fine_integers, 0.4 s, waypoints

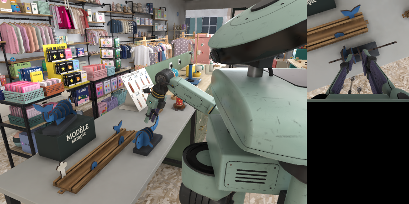R 450 -515 166, 32 -23 -92, -58 -82 0, 24. Base. Camera 305 430 586, 12 -94 -33, -99 -13 -1
45023,-51457,16612,28237,-8934,5838,2399,0,0,0

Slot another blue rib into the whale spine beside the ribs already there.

47163,-50130,16813,25452,-13751,5335,2400,1,-1,0
